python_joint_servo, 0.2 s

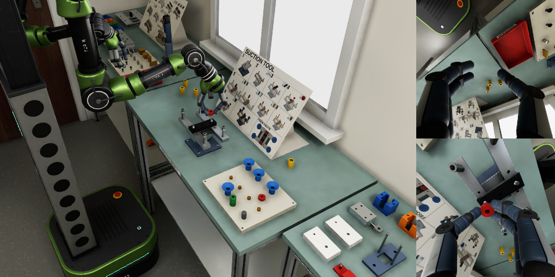R joints 15 -7 116 -12 -72 -162, 450 -341 158, -2 1 -100, -84 55 2, 15, tips 0 -15 145, 12 17 146, -12 16 146. L joints -36 -34 137 -46 -83 -97, 319 165 188, 26 -6 -97, 68 72 14, 42, tips 0 30 145, 12 -29 146, -12 -29 146. Torso joints 763. Base. Camera -211 -1302 970, 43 64 -63, 83 -56 -1
right.servo_j([0.262, -0.128, 2.028, -0.210, -1.259, -2.826])
right.gripper.move(0.015)
right.move_thumb(0.000, -0.015, 0.145)
right.move_index(0.012, 0.017, 0.146)
right.move_middle(-0.012, 0.016, 0.146)
left.servo_j([-0.622, -0.597, 2.394, -0.798, -1.448, -1.688])
left.gripper.move(0.042)
left.move_thumb(0.000, 0.030, 0.145)
left.move_index(0.012, -0.029, 0.146)
left.move_middle(-0.012, -0.029, 0.146)
torso.move(0.763)
base.move(0.000, 0.000, 0.000)

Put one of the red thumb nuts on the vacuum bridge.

right.servo_j([0.262, -0.134, 1.991, -0.175, -1.204, -2.868])
right.gripper.move(0.000)
right.move_thumb(0.000, -0.001, 0.139)
right.move_index(0.012, 0.004, 0.141)
right.move_middle(-0.012, 0.003, 0.141)
left.move_index(0.012, -0.028, 0.146)
left.move_middle(-0.012, -0.028, 0.146)
